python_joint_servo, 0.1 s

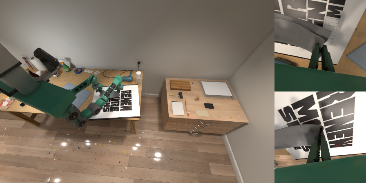R joints 15 0 65 46 122 153 80, 500 -347 911, -4 11 -99, 39 -91 -12, 7. L joints -40 6 63 40 137 130 13, 428 -143 910, 4 -11 -99, -33 94 -11, 10. Torso joints 265. Base. Camera -169 -889 2040, 55 24 -80, 38 -93 -2
right.servo_j([0.268, 0.007, 1.126, 0.806, 2.125, 2.672, 1.388])
right.gripper.move(0.007)
left.servo_j([-0.700, 0.099, 1.106, 0.699, 2.383, 2.269, 0.234])
left.gripper.move(0.010)
torso.move(0.265)
base.move(0.000, 0.000, 0.000)

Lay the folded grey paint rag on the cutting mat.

right.servo_j([0.269, 0.009, 1.126, 0.805, 2.125, 2.672, 1.387])
right.gripper.move(0.005)
left.servo_j([-0.700, 0.100, 1.105, 0.699, 2.384, 2.268, 0.235])
left.gripper.move(0.006)
base.move(-0.015, 0.049, 0.000)
